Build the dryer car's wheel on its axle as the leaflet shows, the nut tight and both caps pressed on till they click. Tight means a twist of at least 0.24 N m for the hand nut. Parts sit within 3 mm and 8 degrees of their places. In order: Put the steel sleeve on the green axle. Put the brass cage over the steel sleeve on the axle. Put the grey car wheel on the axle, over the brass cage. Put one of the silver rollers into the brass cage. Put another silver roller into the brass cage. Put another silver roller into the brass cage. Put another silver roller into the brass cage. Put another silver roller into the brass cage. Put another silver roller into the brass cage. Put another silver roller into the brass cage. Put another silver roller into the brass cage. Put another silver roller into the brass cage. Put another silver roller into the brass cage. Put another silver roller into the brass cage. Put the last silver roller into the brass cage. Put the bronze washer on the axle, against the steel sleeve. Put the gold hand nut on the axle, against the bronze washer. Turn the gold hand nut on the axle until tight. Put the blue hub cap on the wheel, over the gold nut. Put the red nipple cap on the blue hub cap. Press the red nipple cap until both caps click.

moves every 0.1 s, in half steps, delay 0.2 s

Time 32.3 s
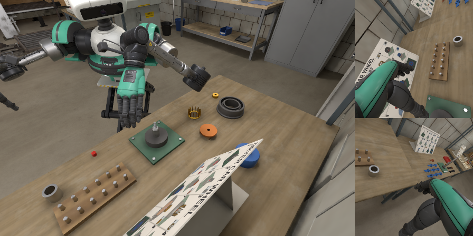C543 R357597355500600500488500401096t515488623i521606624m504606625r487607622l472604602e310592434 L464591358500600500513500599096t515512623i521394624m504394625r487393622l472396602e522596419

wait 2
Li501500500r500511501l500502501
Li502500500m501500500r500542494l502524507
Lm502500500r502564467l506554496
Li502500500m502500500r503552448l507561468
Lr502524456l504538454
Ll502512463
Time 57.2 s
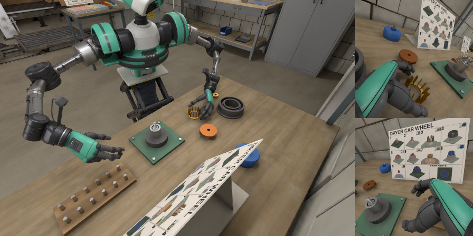C543 R446619346554567551569500428068t515505624i524588625m506588625r490540566l479539560e364591412 L525646421425550458451501587090t515506624i524401625m506400625r490460566l479461559e565614546

hold
Lt500497500i500503500m500503500
Lt500494500i500505500m500505500
L500502500i500505500m500505500
Lt500495500i500505500m500505500
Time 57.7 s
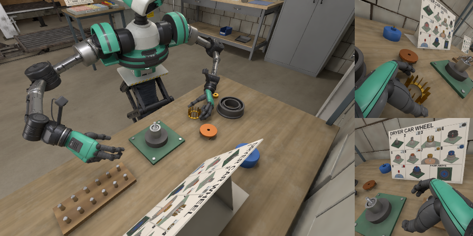C543 R446619346554567551569500428068t515505624i524588625m506588625r490540566l479539560e364591412 L525646422425551458451501587087t515504624i524403625m506402625r490460566l479461559e565614546

Lt500495500i500505500m500505500
Lt500495500i500505500m500505500
Lt500495500i500505500m500505500
Lt500495500i500505500m500505500
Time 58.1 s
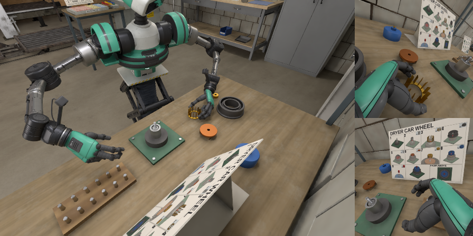C543 R446619346554567551569500428068t515505624i524588625m506588625r490540566l479539560e364591412 L525646421425551458451501587074t515497624i524409625m506408625r490460566l479461559e565614546

Lt500495500i500505500m500505500
R500500500 Lt500495500i500505500m500505500
Lt500495500i500505500m500505500
Lt499500500i500505500m500505500
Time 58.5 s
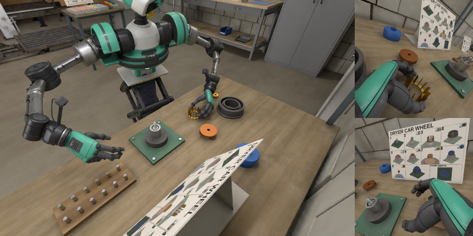C543 R446619346554567551569500428068t515505624i524588625m506588625r490540566l479539560e364591412 L525646421425551458451501587062t515492624i524416625m506414625r490460566l479461559e565614546

Lt500499500i500501500m500501500
Lt500493500i500501500m500502500r500500499l500499500
Lt501487499i500502499m500503499r500500497l500499498
Lt501487499i500504500m500505499l500500497
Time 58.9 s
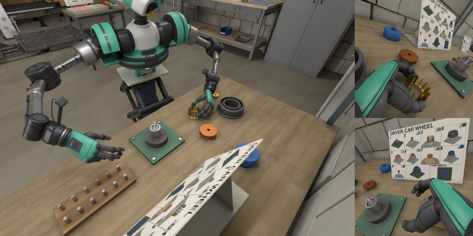C543 R446619346554567551569500428068t515505624i524588625m506588625r490540566l479539560e364591412 L525646421425551458451501587059t515492624i524419625m506417625r490460566l479461559e565614546

Lt501488499i500506499m500508498r500500497l500500497
Li500506500m500510498r500500497
L499492502r500500497l500499498
L499474502r500500497l500499498
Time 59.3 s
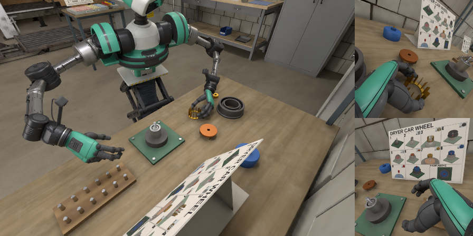C543 R446619346554567551569500428068t515505624i524588625m506588625r490540566l479539560e364591412 L525646421425551458451501587054t515487624i524420625m506416625r490460562l479461555e565614546

L493452489499502502500
L476436469499506502500t501489499r500499497l500499498
L454430448500510500500
L432432428500512500500
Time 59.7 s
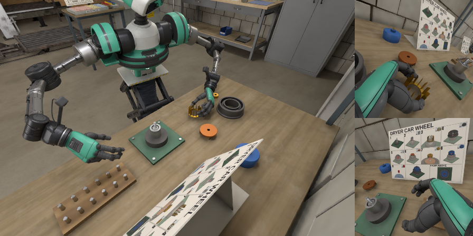C543 R446619346554567551569500428068t515505624i524588625m506588625r490540566l479539560e364591412 L524640420424550458452501588054t515488624i524420625m506417625r490460559l479460553e566614544

L419436418500512500500t501488499r500499498l500499499e485532386
L414438419500512500500
L416440419500512500500
L418442420500514500500r499498499l500500499
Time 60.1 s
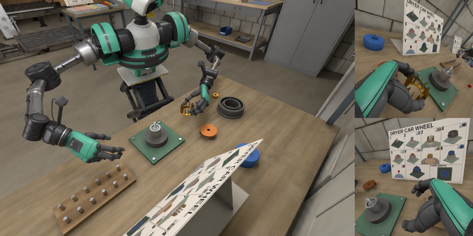C543 R446619346554567551569500428068t515505624i524588625m506588625r490540566l479539560e364591412 L508625404420550466461500592054t515488624i524421625m506417625r490459556l478458552e563620522

L419442418500514500500
L416446419500512500500
L421458425498512499500
L429474434498512499500e457476415
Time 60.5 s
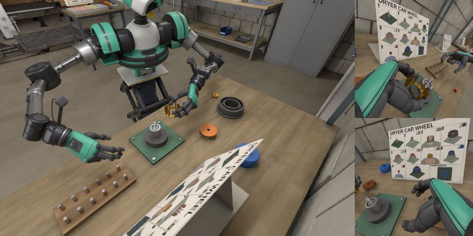C543 R446619346554567551569500428068t515505624i524588625m506588625r490540566l479539560e364591412 L491614388417550474470499595054t515488624i524421625m506417625r490457556l478458551e555619498

L449504450500508500500
L472538470
L490558486
L499556497
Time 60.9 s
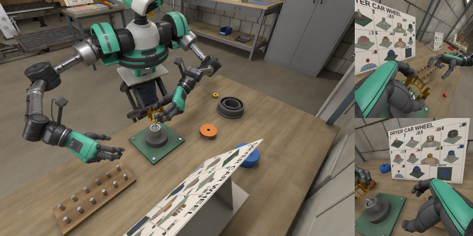C543 R446620346554567551569500428068t515505624i524588625m506588625r490540566l479539560e364591412 L480614377416550480477500597054t515488624i524421625m506417625r490457556l478458551e548617485

L502536501
L502518501
hold
hold
